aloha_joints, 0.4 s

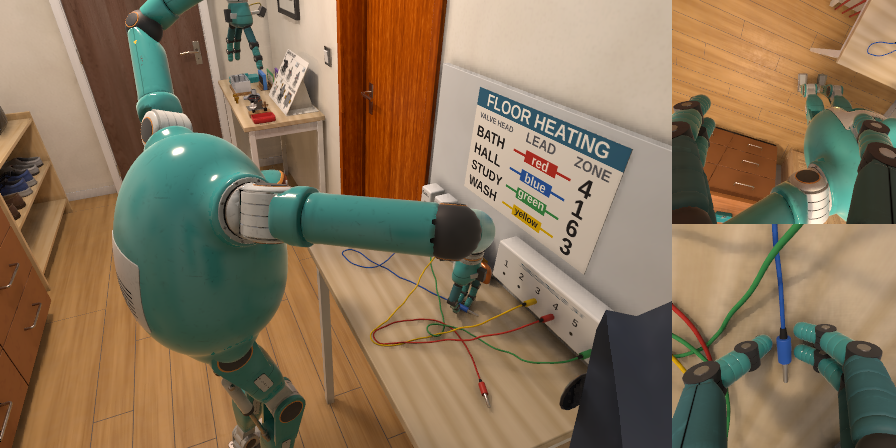R joints 77 81 -95 95 95 -60 22, 430 -414 17, 0 0 -100, 99 11 0, 19, tips 0 -20 145, 12 17 146, -12 17 146. L joints 163 85 -115 95 -45 115 -49, 299 310 517, 0 0 -100, 0 -100 0, 126, tips 0 75 145, 12 -74 147, -12 -74 147. Torso joints 487. Base. Camera -294 -835 786, 51 66 -55, 78 -63 -3
[2.853, 1.485, -2.001, 1.661, -0.784, 2.004, -0.850, 1.00, 0.000, 0.075, 0.145, 0.012, -0.074, 0.147, -0.012, -0.074, 0.147, 1.348, 1.412, -1.657, 1.664, 1.658, -1.043, 0.392, 0.15, 0.000, -0.020, 0.145, 0.012, 0.017, 0.146, -0.012, 0.017, 0.146, 0.487, 0.000, 0.000, 0.000]

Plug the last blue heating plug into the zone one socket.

[2.856, 1.482, -1.999, 1.659, -0.784, 2.006, -0.848, 1.00, 0.000, 0.075, 0.145, 0.012, -0.074, 0.147, -0.012, -0.074, 0.147, 1.343, 1.409, -1.659, 1.661, 1.655, -1.034, 0.391, 0.00, 0.000, -0.014, 0.145, 0.012, 0.009, 0.146, -0.012, 0.012, 0.146, 0.487, 0.000, 0.000, 0.000]
